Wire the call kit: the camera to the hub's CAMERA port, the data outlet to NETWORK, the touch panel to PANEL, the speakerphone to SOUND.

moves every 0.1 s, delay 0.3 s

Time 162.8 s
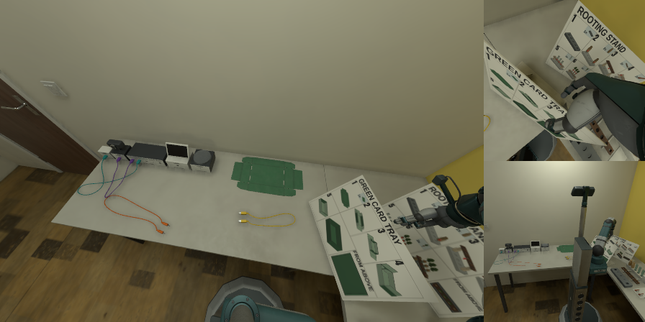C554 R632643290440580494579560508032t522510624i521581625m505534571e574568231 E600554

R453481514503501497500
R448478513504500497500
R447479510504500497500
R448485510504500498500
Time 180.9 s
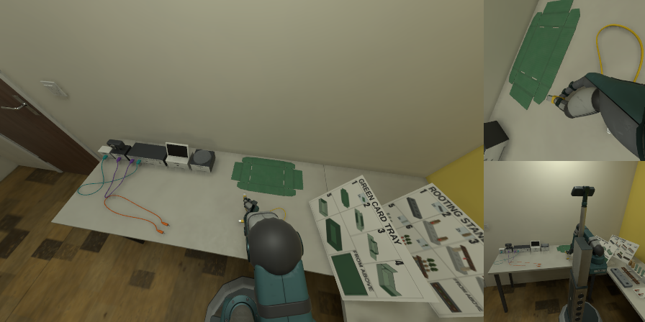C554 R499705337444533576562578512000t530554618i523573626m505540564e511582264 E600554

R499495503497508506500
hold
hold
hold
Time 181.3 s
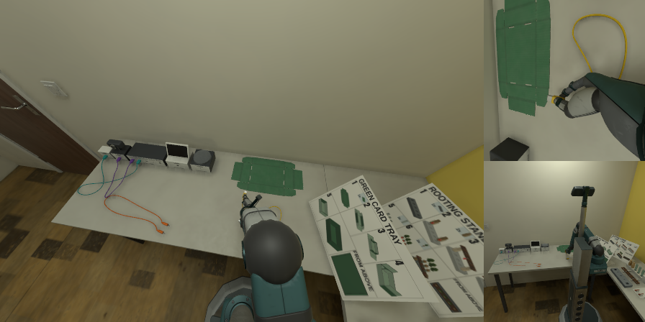C554 R498701340455532584545589491000t530554618i523573626m505540564e510579262 E600554

hold
B498500500
R500500499500500500500 B493500500
B485500500
R498500500 B476500500
B468500500
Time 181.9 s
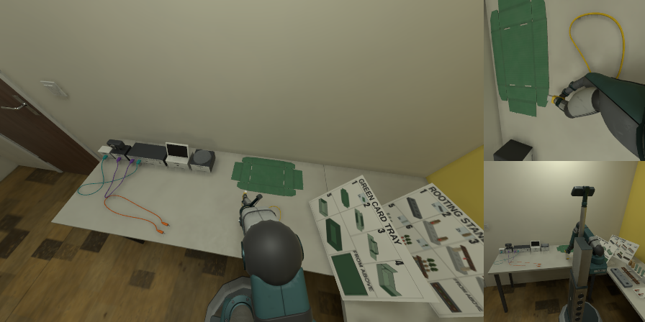C554 R498700340457532584543589489000t530554618i523573626m505540564e510578262 E600554

B461500500
B454500500
B447500500
B441500500
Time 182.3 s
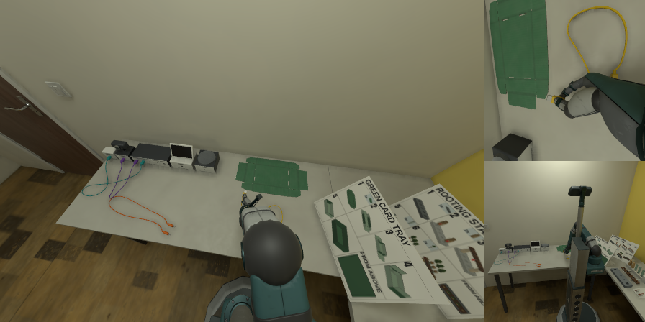C554 R497701340457532584543589489000t530554618i523573626m505540564e509578262 E600554

B436500501
B431500500
B428500500
B426500500
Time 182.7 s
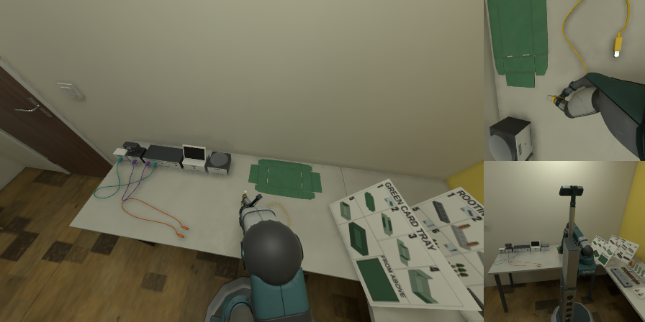C554 R498701340457532584543589489000t530554618i523573626m505540564e510578262 E600554

B425500500
B424500500
B424500500
B426500501
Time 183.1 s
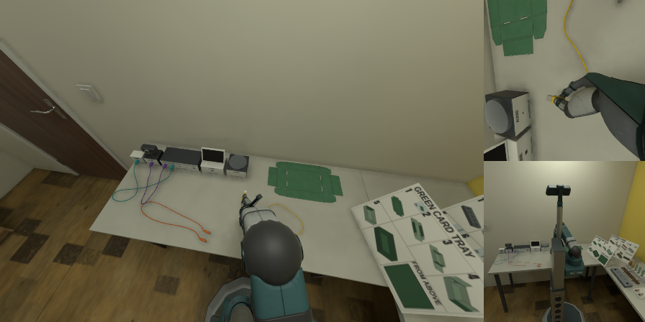C554 R498701340457532584544589489000t530554618i523573626m505540564e510578262 E600554

B428500500
B432500500
B436500500
B441500500
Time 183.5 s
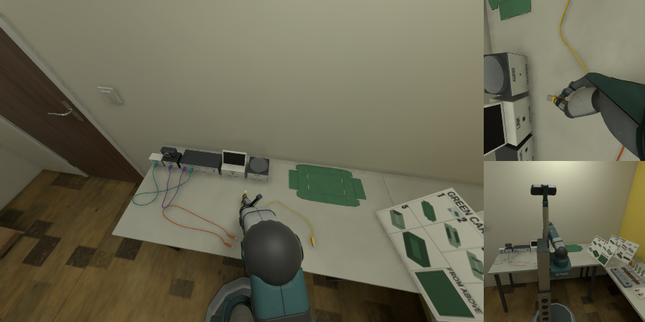C554 R498701340457532584544589489000t530554618i523573626m505540564e510578262 E600554

B446500500
B453500500
B460500500
B468500500
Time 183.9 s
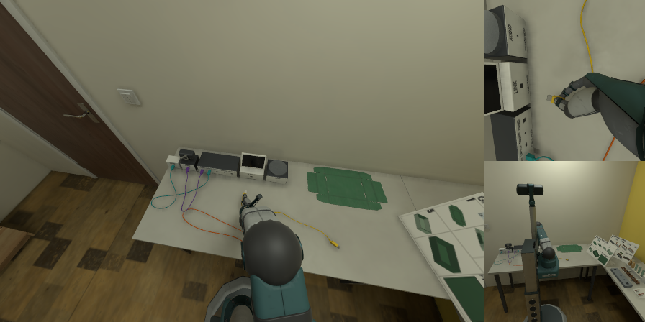C554 R498701340457532584544589489000t530554618i523573626m505540564e510578262 E600554

B476500500
B484500500
hold
hold
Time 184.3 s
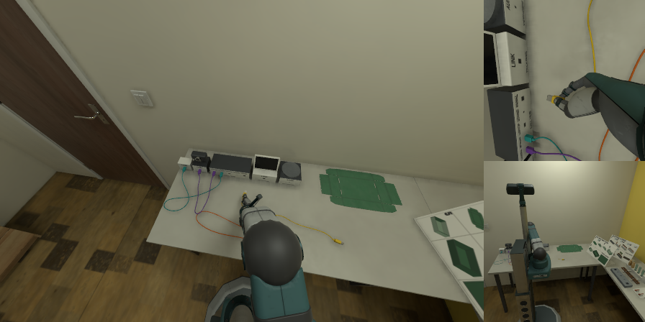C554 R498701340457532584544589489000t530554618i523573626m505540564e510578262 E600554

hold
hold
hold
hold
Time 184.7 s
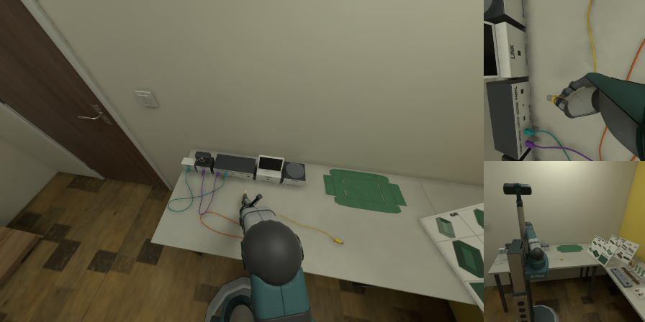C554 R498701340457532584544589489000t530554618i523573626m505540564e510578262 E600554

hold
R501502507500499499500
R502505515501498498500
R503508526502496496500
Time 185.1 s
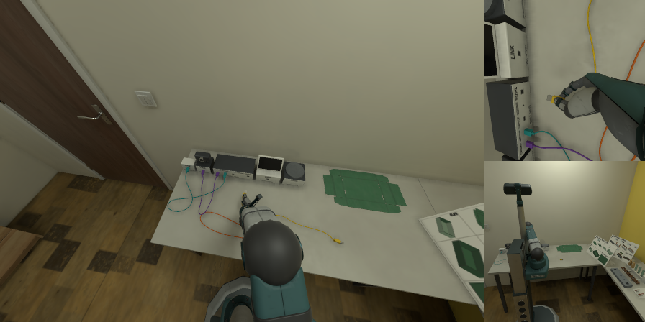C554 R498701340457532584543589489000t530554618i523573626m505540564e510578262 E600554

R504510534503494494500
R506511537502494494500
R507511533502495495500
R505510524501497496500
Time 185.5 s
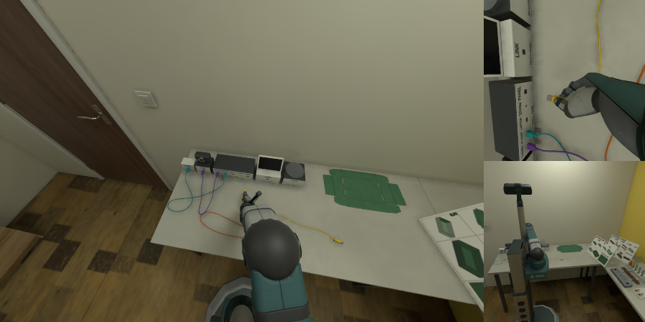C554 R498702346455532584546588491000t530554618i523573626m505540564e510582264 E600554

R503509515
hold
hold
R501499500501500500500
